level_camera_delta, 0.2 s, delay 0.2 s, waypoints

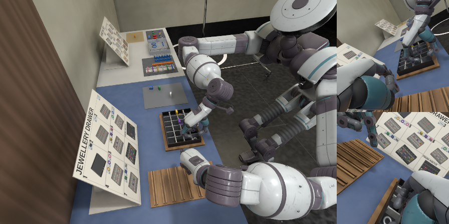R 86 714 600, 1 100 -5, -97 0 -24, 17, tips 24 31 133, 26 84 136, 9 54 92. L 46 651 375, -10 98 17, 51 20 -84, 0, tips 45 -96 117, 40 -136 150, 7 -50 80. Base. Camera 742, -4 68 73, 100 5 0

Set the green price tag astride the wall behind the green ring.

R500488500500500500501t500501500i500500500m500500501 L500500500t500500500i499501500m500500501 B500500500
